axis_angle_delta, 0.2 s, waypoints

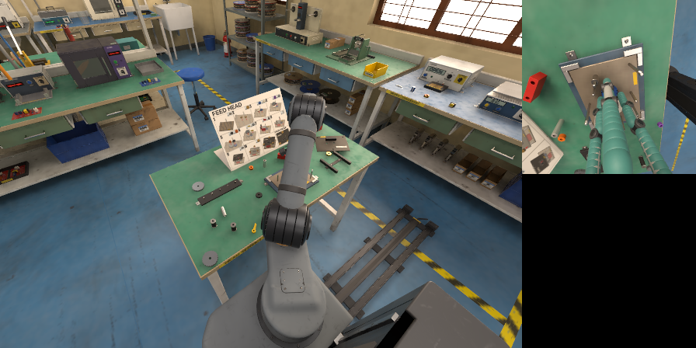R 472 -422 40, 0 0 -100, -87 -50 0, 35. Base. Camera 5 122 761, 56 -40 -72, -58 -81 0

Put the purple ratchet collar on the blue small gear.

position: -1.8 2.5 5.4; gripper: 3.8
base: 0.0 0.0 0.0
